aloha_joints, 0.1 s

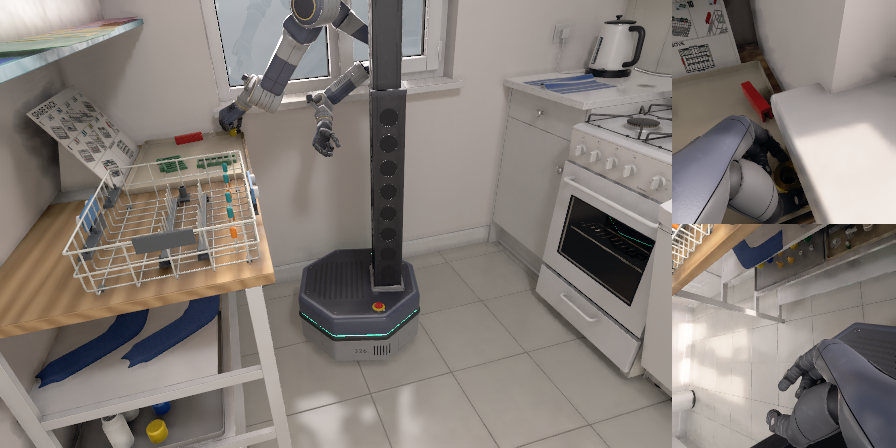R joints -6 -45 0 100 60 -70 0, 69 -4 828, -60 77 -22, 67 33 -67, 12, tips 15 27 124, 15 66 125, 7 43 74, -10 41 66, -21 39 60. L joints -28 41 -56 53 -10 -56 112, 486 -234 857, 13 -49 -86, -96 -26 0, 18, tips 15 -24 124, 15 -70 125, 6 -44 70, -10 -40 62, -21 -39 56. Torso joints 672. Base. Camera -1 1399 1328, 5 -87 -50, -100 -2 -6
[-0.489, 0.713, -0.970, 0.931, -0.170, -0.981, 1.963, 0.18, 0.015, -0.024, 0.124, 0.015, -0.070, 0.125, 0.006, -0.044, 0.070, -0.010, -0.040, 0.062, -0.021, -0.039, 0.056, -0.113, -0.792, 0.002, 1.748, 1.055, -1.218, -0.004, 0.13, 0.015, 0.027, 0.124, 0.015, 0.066, 0.125, 0.007, 0.043, 0.074, -0.010, 0.041, 0.066, -0.021, 0.039, 0.060, 0.672, 0.000, 0.000, 0.000]

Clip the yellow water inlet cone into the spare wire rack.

[-0.487, 0.711, -0.970, 0.936, -0.170, -0.984, 1.961, 0.03, 0.016, -0.032, 0.123, 0.016, -0.064, 0.123, 0.006, -0.044, 0.067, -0.010, -0.040, 0.060, -0.021, -0.039, 0.055, -0.113, -0.792, 0.002, 1.748, 1.054, -1.218, -0.004, 0.13, 0.015, 0.027, 0.124, 0.015, 0.065, 0.125, 0.007, 0.043, 0.074, -0.010, 0.041, 0.066, -0.021, 0.039, 0.060, 0.672, 0.000, 0.000, 0.000]
